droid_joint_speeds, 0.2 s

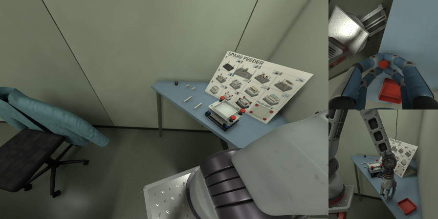R joints 98 20 138 0 22 -50, 251 -356 33, 0 0 -100, 67 -74 0, 0, tips 18 -7 147, 18 8 147, -18 8 147, -18 -8 147. Torso joints 355. Base. Camera 307 166 527, 66 -21 -73, -30 -95 0

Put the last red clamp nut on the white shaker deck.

[0.00, -0.07, -0.01, 0.00, 0.07, 0.00, 1.00, 0.000, 0.034, -0.020, 0.000, -0.048, -0.029, 0.000, -0.053, -0.029, 0.000, 0.048, -0.029, 0.000, 0.000, 0.000, 0.00]
